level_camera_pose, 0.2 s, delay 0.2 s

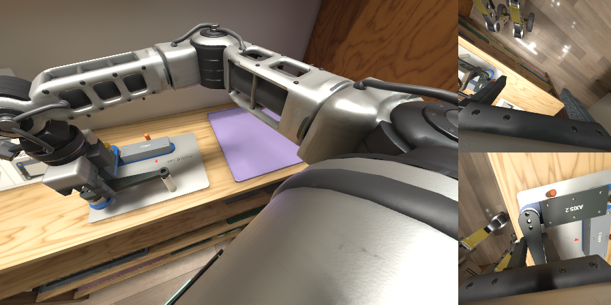R -275 327 176, 0 100 1, -33 -1 94, 30. L -404 79 -92, 0 100 0, -74 0 -67, 110. Base. Head -42 50. Camera 433, 0 77 64, 100 0 0
R431582294500600501467499594030 L399520227500600500426500433110 B500500500 E500500

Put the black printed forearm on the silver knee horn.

R431582294500600501468499595000
